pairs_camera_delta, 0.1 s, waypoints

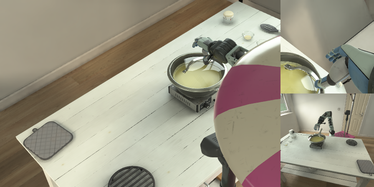R 271 -190 1911, -8 34 94, -52 -82 25, 64, tips 12 1 105, 18 78 106, 3 77 105, -11 77 103, -23 78 90. Camera 1486, -8 -72 -69

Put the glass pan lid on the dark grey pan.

position x=+2 y=-29 z=-48 rotation rx=-0.5 ry=-0.1 rz=+0.1 grip=+17 thumb thumb_x=+0 thumb_y=-12 thumb_z=-1 index index_x=+0 index_y=+11 index_z=-1 middle middle_x=+0 middle_y=+13 middle_z=+0 ring ring_x=+0 ring_y=+13 ring_z=+0 little little_x=+0 little_y=+9 little_z=-5
